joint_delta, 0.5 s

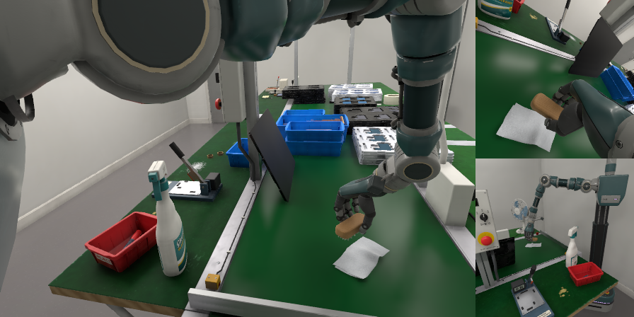R joints 0 102 -82 79 54 38 37, 211 -623 78, 2 -1 -100, 99 11 1, 31, tips 16 22 124, 21 68 126, 4 67 125, -13 67 122, -28 64 110. Torso joints 758. Camera -157 -122 485, 82 -45 -36, -51 -86 -7

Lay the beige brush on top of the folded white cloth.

R486442482424487542491485t500518496i500491498m499496499r500497499l500501500
